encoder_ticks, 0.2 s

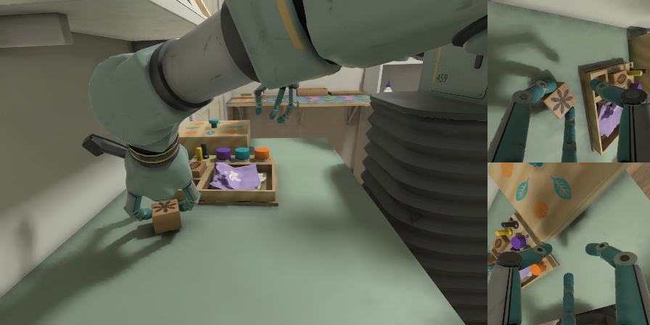R joints 108 57 -105 131 -126 84 33, 457 -221 119, 36 13 -93, -87 -31 -38, 60, tips 0 -38 147, 33 19 146, -33 19 146. L joints 94 41 -111 76 -67 50 -61, 636 180 48, 25 -56 -79, 32 -72 62, 56, tips 0 45 146, 29 -15 151, -27 -13 151. Torso joints 261. Base. Camera 455 566 261, 10 -93 -35, -99 -10 -3
3272,2694,854,3538,617,3000,2424,60,0,-38,147,33,19,146,-33,19,146,3115,2516,789,2918,1282,2618,1353,56,0,45,146,29,-15,151,-27,-13,151,261,0,0,2048

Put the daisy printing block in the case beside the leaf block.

3272,2695,854,3538,617,3000,2424,60,0,-38,147,33,19,146,-33,19,146,3118,2516,808,2919,1291,2636,1311,41,0,46,147,20,-13,149,-18,-12,149,261,0,0,2048
